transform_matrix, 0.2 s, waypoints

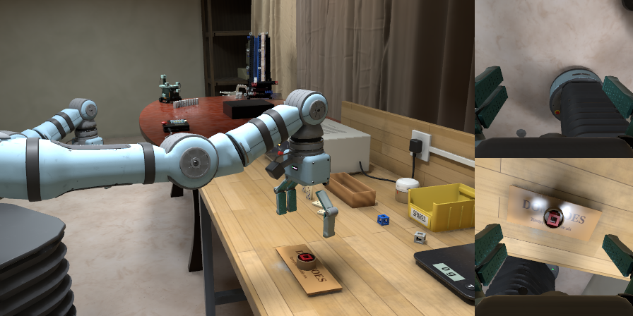R 479 -508 863, 2 -1 -100, -50 -87 0, 120. L 552 212 806, 0 0 -100, 0 -100 0, 120. Camera -227 -792 1211, 82 51 -27, 52 -85 -3
right matrix: 0.867 -0.497 0.022 0.479 -0.497 -0.868 -0.011 -0.508 0.024 -0.001 -1.000 0.863; gripper: 0.120
left matrix: 1.000 0.001 -0.001 0.552 0.001 -1.000 0.000 0.212 -0.001 0.000 -1.000 0.806; gripper: 0.120

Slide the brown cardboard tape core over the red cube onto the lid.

right matrix: 0.867 -0.498 0.016 0.478 -0.497 -0.867 -0.009 -0.507 0.018 0.000 -1.000 0.874
left matrix: 1.000 0.001 0.000 0.552 0.001 -1.000 0.000 0.212 0.000 0.000 -1.000 0.806
